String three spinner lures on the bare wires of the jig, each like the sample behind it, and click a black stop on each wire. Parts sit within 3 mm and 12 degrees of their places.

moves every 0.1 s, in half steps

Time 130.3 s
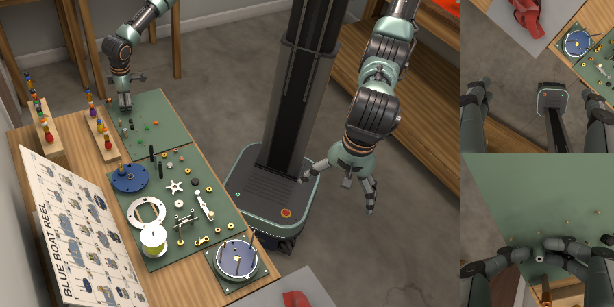C549 R425750522500600500523500403017t500482629i512516631m488517631e470658579 L568672379500600500408500539126t500575645i512426647m488426647e598635450

hold
Rt500505500i500496500m500496500
Ri500495500m500495500
Rt500505500i500495500m500495500
Rt500504500i500495500m500495500
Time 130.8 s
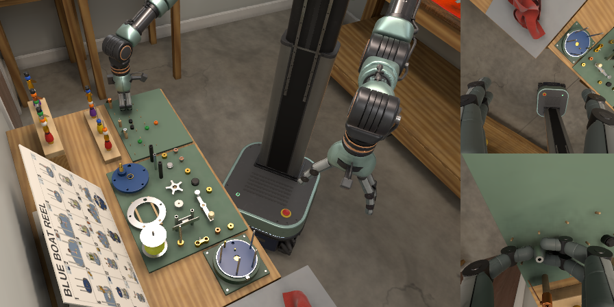C549 R425750522500600500523500403008t500487630i512512631m488512631e470658579 L568672379500600500408500539126t500575645i512426647m488426647e598635450

Rt500501500i500495500m500495500
Rt500498500i500495500m500500499
R502498501t500500499i500499499m500499499
Rt500503498m500498498
Rt500503498i500501499m500498499
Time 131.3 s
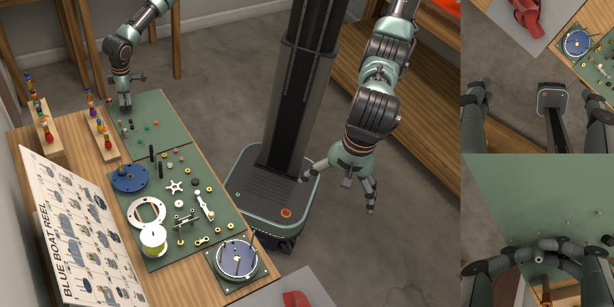C549 R425750522500600500523500403006t500487629i512509631m488511631e470658579 L568672379500600500408500539126t500575645i512426647m488426647e598635450

Ri500500499
Rt500502499i500499499
hold
hold
R503478500
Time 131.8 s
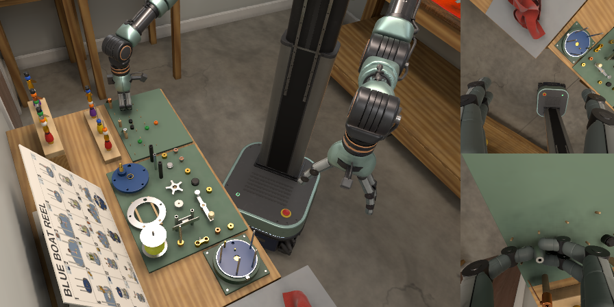C549 R425750522500600500523500403006t500487629i512510630m488511631e470658579 L568672379500600500408500539126t500575645i512426647m488426647e598635450

R501458496m500497499
R496440480
R492430464
R486426446
R486426434i500498500
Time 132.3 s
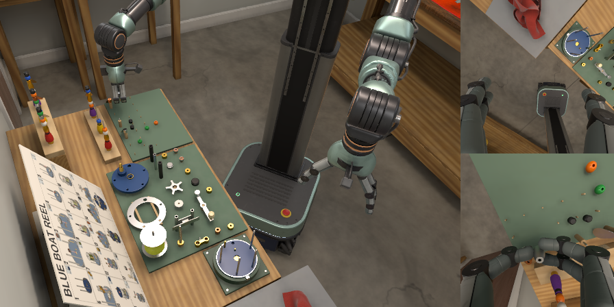C549 R422734513500600500523500403006t500487629i512510630m488511631e466655579 L568672379500600500408500539126t500575645i512426647m488426647e598635450

R485424429
R487426430
R484428430t500503499i500498499
R482434432
R475446431m500497499
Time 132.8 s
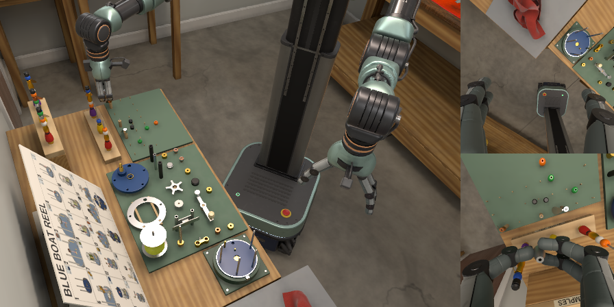C549 R417716494500600500523500403005t500488629i512509630m488511631e462655563 L568672379500600500408500539126t500575645i512426647m488426647e598635450

R473466437
R474484451m500496498
R481496467
R489502485
hold
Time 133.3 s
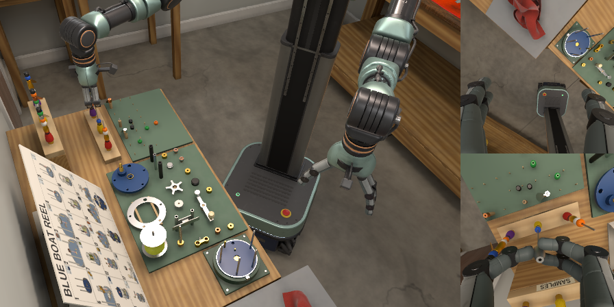C549 R411714484500600500523500403005t500488629i512509630m488510631e462653547 L568672379500600500408500539126t500575645i512426647m488426647e598635450

hold
hold
hold
hold
R502500501
R504502501
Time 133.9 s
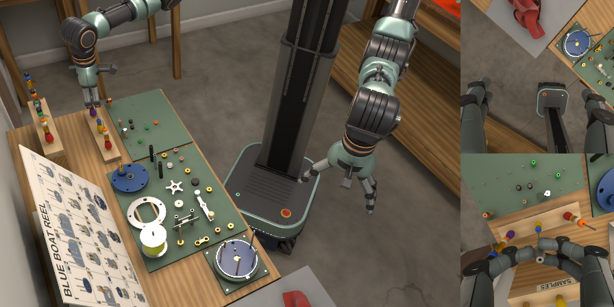C549 R411714484500600500523500403005t500488629i512509630m488510631e462653547 L568672379500600500408500539126t500575645i512426647m488426647e598635450

R504504501
R503504503
R502504501
R502506501
hold
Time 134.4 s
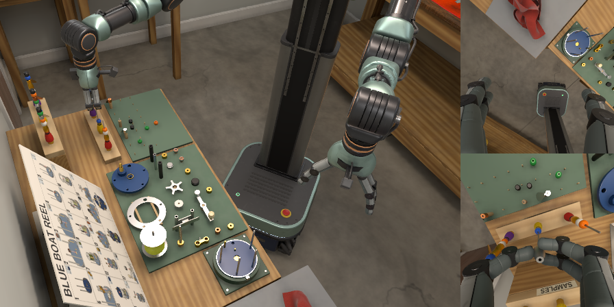C549 R412717484500600500523500403005t500488629i512509630m488510631e462653546 L568672379500600500408500539126t500575645i512426647m488426647e598635450

R503500503
hold
hold
R503510503
R503526503
R504542501
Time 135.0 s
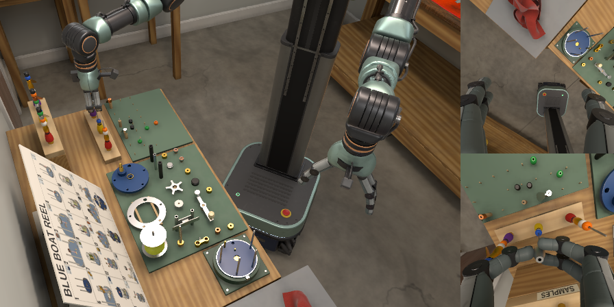C549 R412719485500600500523500403005t500488629i512509630m488510631e463654546 L568672379500600500408500539126t500575645i512426647m488426647e598635450

R503550500
R502546501
R502538501
R503526503
R503518503t500502500m500497499
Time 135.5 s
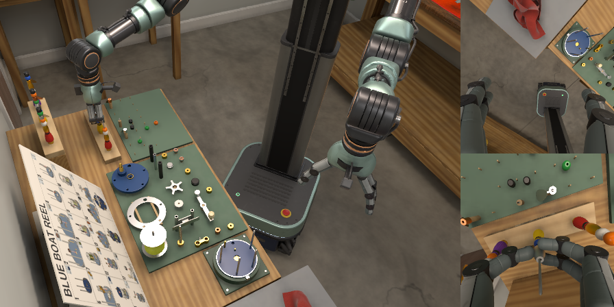C549 R412731485500600500523500403005t500488629i512509630m488510631e465654541 L568672379500600500408500539126t500575645i512426647m488426647e598635450

Rt500501500i500499500m500499500
Rt500499500i500501500m500501500
Rt500498499i500502500m500502500
Rt500496500i500504500m500503500
Rt500495500i500505500m500504500
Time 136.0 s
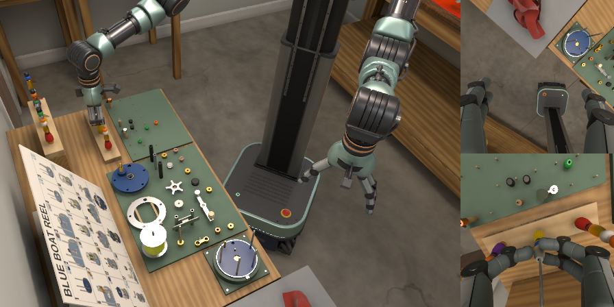C549 R412732485500600500523500403009t500486629i512510630m488512631e465654541 L568672379500600500408500539126t500575645i512426647m488426647e598635450

Ri500507500m500505499
Rt500498500i500505500m500503499
Ri500503500
hold
hold
hold
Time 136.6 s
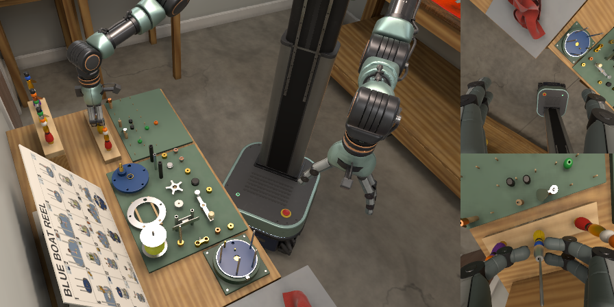C549 R412732485500600500523500403018t500482629i512517631m488516630e465654541 L568672379500600500408500539126t500575645i512426647m488426647e598635450

R509480502
R520464504500498500500
R542466513500490500500
R565480520500480500500
R577500522500466500500
